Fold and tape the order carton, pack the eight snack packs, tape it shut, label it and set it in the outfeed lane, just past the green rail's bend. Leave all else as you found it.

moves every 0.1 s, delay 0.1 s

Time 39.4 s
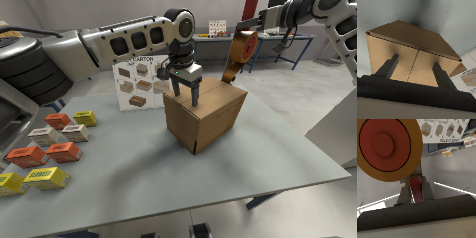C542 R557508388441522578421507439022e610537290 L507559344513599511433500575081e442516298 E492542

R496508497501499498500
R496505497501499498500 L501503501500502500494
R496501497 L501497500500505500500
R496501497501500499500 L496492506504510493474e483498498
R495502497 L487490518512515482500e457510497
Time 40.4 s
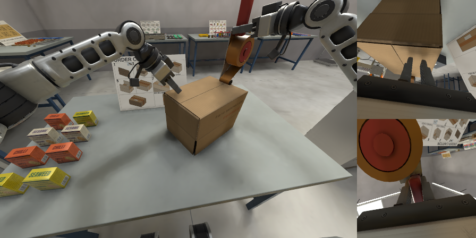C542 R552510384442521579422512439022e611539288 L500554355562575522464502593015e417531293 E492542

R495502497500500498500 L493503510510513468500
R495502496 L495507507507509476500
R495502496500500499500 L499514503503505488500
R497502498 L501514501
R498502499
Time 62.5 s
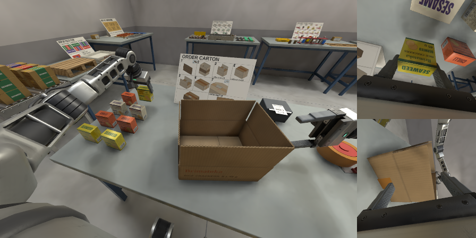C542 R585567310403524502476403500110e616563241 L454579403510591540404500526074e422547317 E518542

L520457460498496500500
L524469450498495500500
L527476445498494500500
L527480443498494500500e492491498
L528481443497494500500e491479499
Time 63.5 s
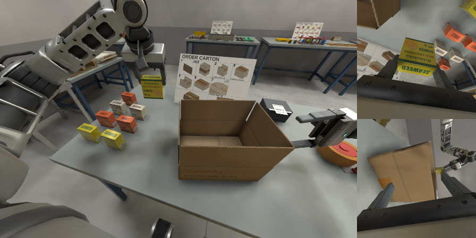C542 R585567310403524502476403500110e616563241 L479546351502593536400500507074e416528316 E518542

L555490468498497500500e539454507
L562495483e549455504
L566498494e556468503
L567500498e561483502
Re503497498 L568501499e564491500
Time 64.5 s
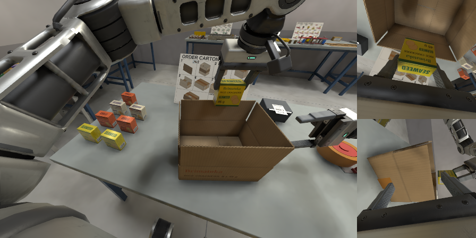C542 R585568310403524502476403500110e616562241 L543544335500594534400499502074e472505315 E518542

L512563500
L503567500500500499500
L501566500
L501561501
L500553502e501526501
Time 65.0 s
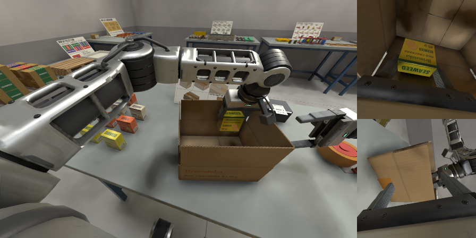C542 R585567310403524502476403500110e616562241 L550577335500594534400500502074e478523317 E518542

L500539504e501517500
L500525505500500499512
L500512504
L500503502500500500500
hold
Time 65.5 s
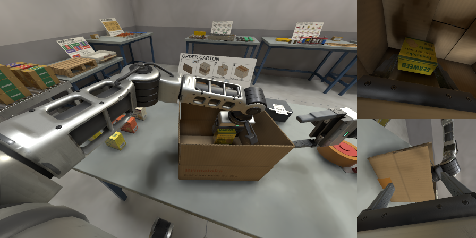C542 R585567310403524502476403500110e616562241 L550595337501594534400500502086e479532317 E518542

hold
hold
L500480498
L500459497
L499445497
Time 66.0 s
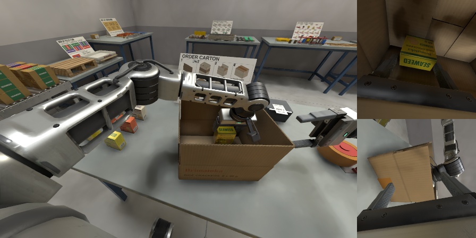C542 R585567310403524502476403500110e616562241 L551589337501594534400500502086e479530317 E518542

L499440497500500500503e499468498
L499437498e498466496
L494439498e496469496
L476452499e480474502
L456467500500500501504
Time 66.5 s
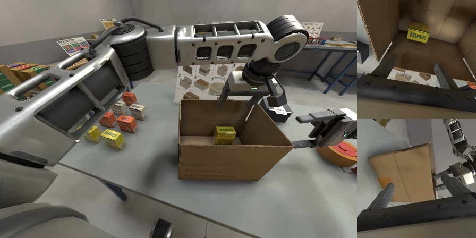C542 R585568310403524502476403500110e616562241 L548557335501594535400501502089e476514316 E518542

L443483501
L437495501
L435501502
L435502502499500500504e436505500
L435502501e436503493
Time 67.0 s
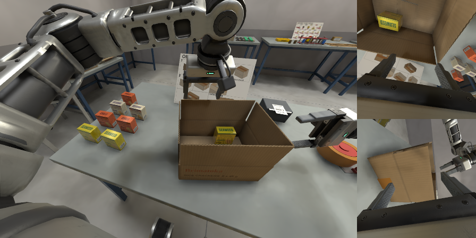C542 R585567310403524502476403500110e616562241 L516551336501594535400500503097e448510321 E518542

L435502502
L435503505500500501500
L437506512501501501500
L444511524502503500500
L451515536503504500503
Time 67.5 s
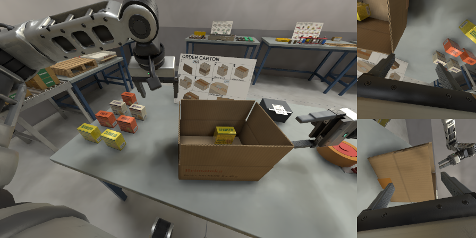C542 R586567310403524502476403500110e616562241 L482552340502593536400501504097e414515313 E518542

L457517545504505500500
L462518549504506499500
L463519550505506499500e482510485
L463519550505506500500
L463518550505507500500
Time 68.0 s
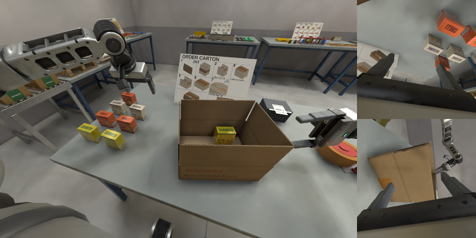C542 R585568310403524502476403500110e616562241 L460562365508590542401501515100e397524303 E518542

L463519550505507499500
L463519550506506499500
L464519550506506499500
L465519550506506499500
L465518549505506499500
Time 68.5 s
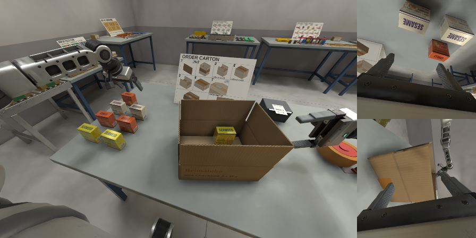C542 R585568310403524502476403500110e616562241 L439572392515586549404501527100e396529302 E518542

L468516544505506499500e519506518
L473514540505505499500
L478511533504504499500
L489507518
hold
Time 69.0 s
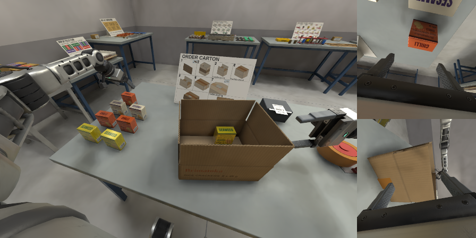C542 R585567310403524502476403500110e616562241 L424579413521582553407500537100e407533311 E518542

hold
hold
hold
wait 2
L501500500
hold
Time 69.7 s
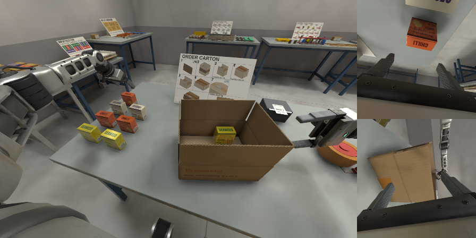C542 R585567310403524502476403500110e616562241 L424579413521582553407500536100e409534312 E518542

hold
L500524501500500500497
L500545501500499500490
L499545500
L499530500
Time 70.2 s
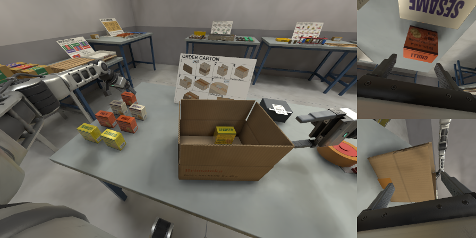C542 R585567310403524502476403500110e616562241 L424589414521582553407500536090e410538313 E518542

L500516500
hold
hold
L500499500500500500478
hold
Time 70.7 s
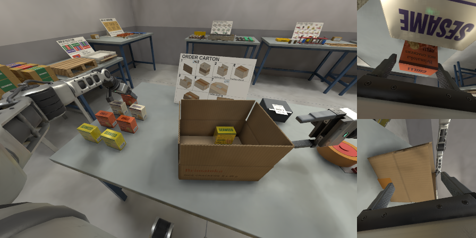C542 R585567310403524502476403500110e616562241 L424598414521582553407500536088e412542313 E518542

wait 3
L500500500500500500490
hold
hold
L501473500
L502446499e489473497
L505435492499499500500
L512442484498498500500
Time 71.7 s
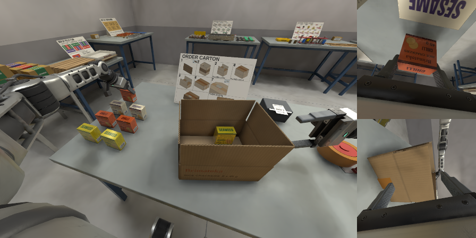C542 R585567310403524502476403500110e616562241 L424586414521582554407500536074e409536312 E518542

L522456473497496501500
L531469462497495501500
L537477456496495501500
L539481453495495500500
L540482452494494500500e494488493
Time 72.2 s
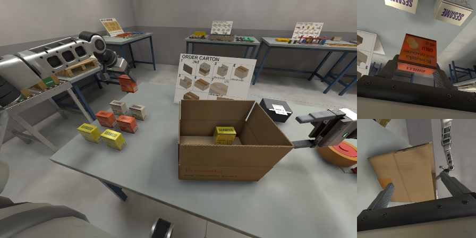C542 R585568310403524502476403500110e616562241 L437564397515585551404500529074e399527305 E518542

L540482452494494501500e499489498
L540482452494494501500e504491503
L540482452495494500500e508490506
L540482453495494501500e513487509
L541482452494494501500e519485513
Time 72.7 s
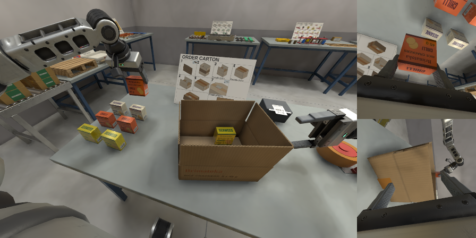C542 R585568310403524502476403500110e616562241 L459554371509589545401501517074e398522304 E518542

L541481452494494501500e522483514
L541481452495494500500e527481515
L545484456495495500500e534480517
L550486461495495501500
L556490472
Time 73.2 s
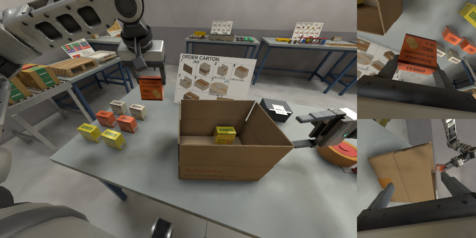C542 R585567310403524502476403500110e616562241 L478544348503592538400500506074e411512311 E518542

L561494484498499500500
L563498492e560488512
L563503496e559491507
L553520499500500499500e548502505
L540540500
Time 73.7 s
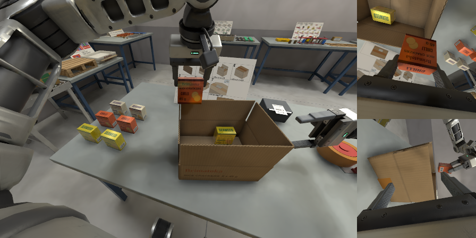C542 R585568310403524502476403500110e616562241 L513541337500594534400499502074e442504319 E518542

L522554501
L507561500
R500500500 L500565500
L499565501e500528505
L500559501e502525503
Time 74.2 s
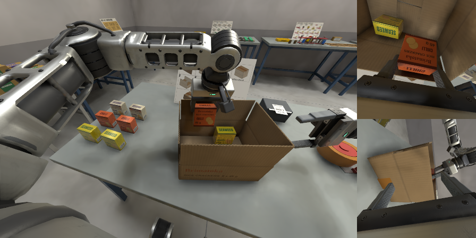C542 R586567310403524502476403500110e616562241 L524569337501594534400500502074e452517322 E518542

L500551501
L499538504
L500525506500500500512
L500513504
hold
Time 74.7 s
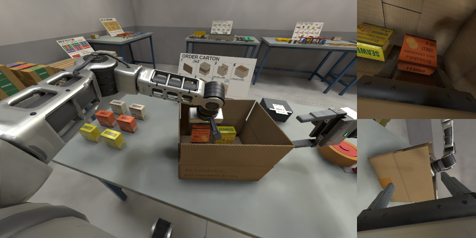C542 R586567310403524502476403500110e616562241 L524593339501594534400500502074e453529323 E518542

hold
hold
hold
hold
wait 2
L499500500
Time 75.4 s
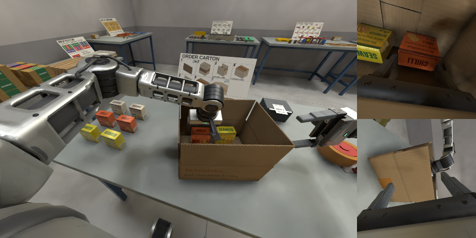C542 R586567310403524502476403500110e616562241 L524594339501594534400500502086e453529324 E518542

hold
hold
hold
L500479498
L500456497
L500442497e496470498
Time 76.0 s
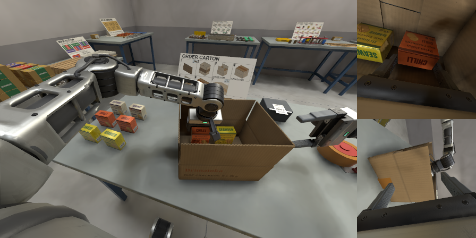C542 R586567310403524502476403500110e616562241 L524591339501594534400500502086e452528323 E518542

L500437498500500500504e498466496
L497434497e497465494
L490437497500500500506
L470453499
L449473501500500500503
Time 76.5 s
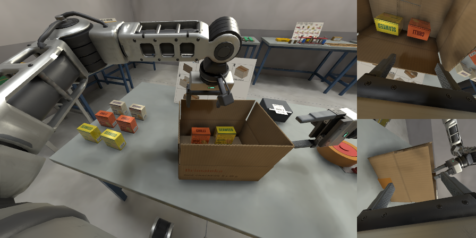C542 R585567310403524502476403500110e616562241 L522557337501594535400500502094e449511321 E518542

L437489502
L433498502499500501503e437506486
L433505507498501501500e437510480
L436512514497503501500
L445521526495505502500
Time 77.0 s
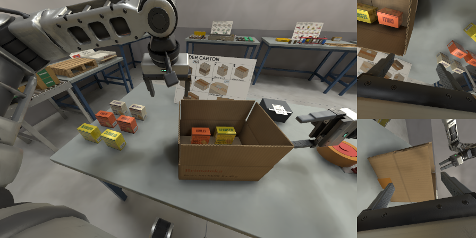C542 R586567310403524502476403500110e616562241 L490551339502594534400500503100e418512315 E518542

L454527536492508502500
L459531542491509502500
L460533544491509502500
L461533544491510502500e498510500
L462532544492510502500
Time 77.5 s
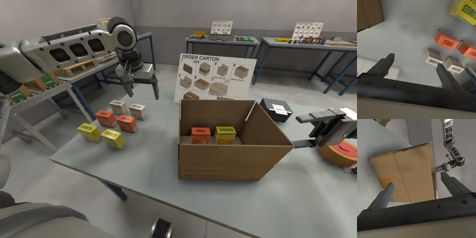C542 R586567310403524502476403500110e616562241 L466563356503598522401499516100e403522308 E518542

L463532544492510502500
L465531541492509502500
L478519526495506502500
hold
hold
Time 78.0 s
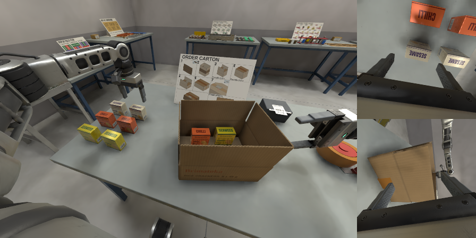C542 R586568310403524502476403500110e616562240 L446581379502600504406501533100e410528313 E518542

L501500500
hold
hold
L501500500
L501500501
hold
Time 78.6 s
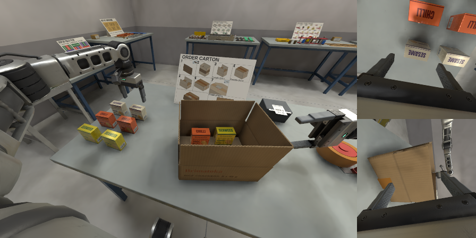C542 R586568310403524502476403500110e616562241 L446581379502600505406500534100e410528313 E518542

hold
hold
L500523500
L500545500500500500490
L500545500
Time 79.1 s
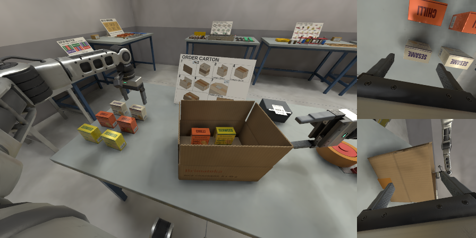C542 R585568310403524502476403500110e616562241 L446584379502600505406500534100e410529313 E518542

L500530500e501508500
L500515500
L500505500
hold
L500500500500499500478
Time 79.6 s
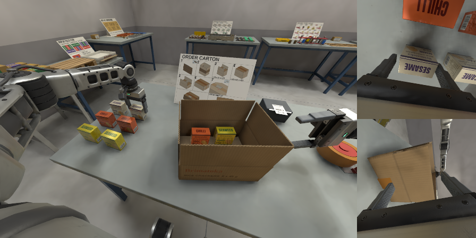C542 R586568310403524502476403500110e616562241 L446599379501600505406500534090e411534314 E518542

hold
hold
hold
hold
L500499500500500500490
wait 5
L499500500
hold
hold
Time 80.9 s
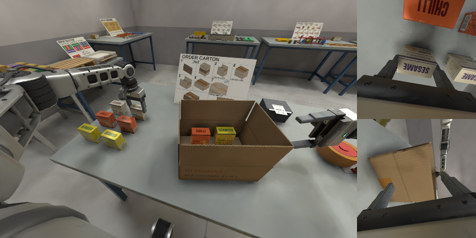C542 R586568310403524502476403500110e616562241 L446598379501600505406500533074e411534314 E518542

hold
L500471500
L501442499
L504430495
L509435488499498500500e498473496
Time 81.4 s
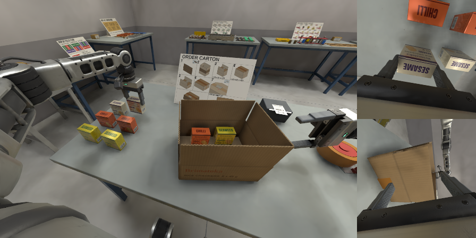C542 R586568310403524502476403500110e616562241 L446586379502600505406500533074e410530313 E518542

L518446475498495500500e497477496
L528456462498494501500e496483495
L534467454497493501500
L537474449496491500500
L539476447496491500500
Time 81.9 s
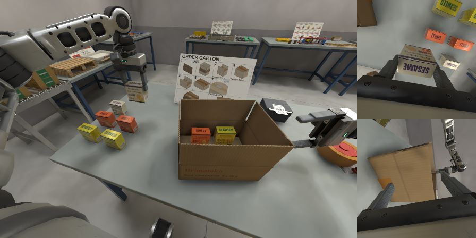C542 R586567310403524502476403500110e616562241 L459557361500600502403500523074e408518311 E518542

L540477447496491500500
L540477448496491500500e513484504
L541478449497492500500
L548481455497493500500
L556485465497494500500
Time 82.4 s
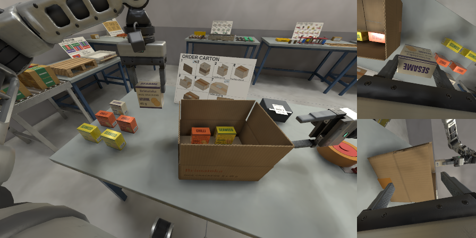C542 R586567310403524502476403500110e616562241 L481544333500600497400500507074e414511312 E518542

L563491479498496500500
L567497489e560487512
L569500495e563488507
L570501498e565492501
L569501499e567496496
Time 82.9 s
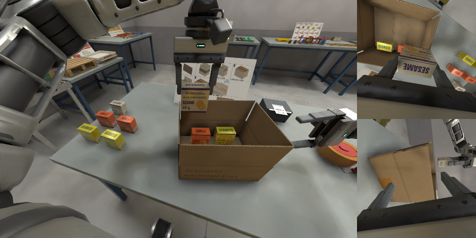C542 R585568310403524502476403500110e616562241 L512541325499600495400499502074e443504319 E518542

L568504499e567500490
L563516499e562507488
L555532500e552516488
L535549501e530524497
L515563501e509530506
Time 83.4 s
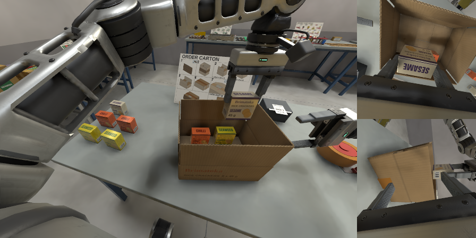C542 R585567310403524502476403500110e616562241 L548550324499600495400499502074e477505314 E518542

L504569501e499532509
L501568501
L500563501
L499556502
L499542505
